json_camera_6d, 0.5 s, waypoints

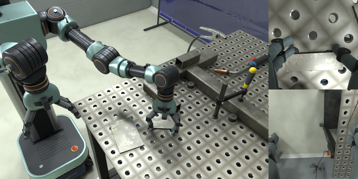R -241 99 666, 0 72 69, 83 -39 40, 126, tips 0 -75 146, 12 74 147, -12 74 147. L 114 159 912, 0 86 50, -99 -8 15, 70, tips 0 44 146, 12 -43 147, -12 -43 147. Camera 763, -1 -72 -69
{"right": {"position": [-0.241, 0.099, 0.666], "rotation": [-0.559, -0.571, 0.601, 0.829, -0.388, 0.402], "gripper": 0.126, "thumb": [0.000, -0.075, 0.146], "index": [0.012, 0.074, 0.147], "middle": [-0.012, 0.074, 0.147]}, "left": {"position": [0.114, 0.159, 0.912], "rotation": [-0.169, 0.497, -0.851, -0.986, -0.083, 0.148], "gripper": 0.070, "thumb": [0.000, 0.044, 0.146], "index": [0.012, -0.043, 0.147], "middle": [-0.012, -0.043, 0.147]}}

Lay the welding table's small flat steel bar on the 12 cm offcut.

{"right": {"position": [-0.241, 0.099, 0.666], "rotation": [-0.559, -0.570, 0.602, 0.829, -0.389, 0.401], "gripper": 0.126, "thumb": [0.000, -0.075, 0.146], "index": [0.012, 0.074, 0.147], "middle": [-0.012, 0.074, 0.147]}, "left": {"position": [0.115, 0.156, 0.909], "rotation": [-0.160, 0.498, -0.852, -0.987, -0.079, 0.139], "gripper": 0.070, "thumb": [0.000, 0.044, 0.146], "index": [0.012, -0.043, 0.147], "middle": [-0.012, -0.043, 0.146]}}
